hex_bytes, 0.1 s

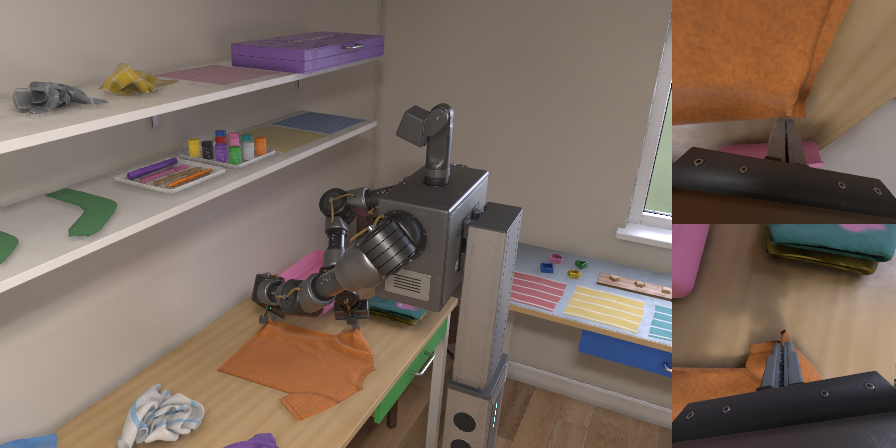R 86 1099 1768, 19 88 43, 98 -15 -14, 3. L -193 1110 1835, -1 85 52, -86 -27 42, 1. Base. Camera 1152, 1 38 92, 100 -2 0

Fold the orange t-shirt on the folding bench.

82A807856800800800FFF7FA803823800800800FE4800800800
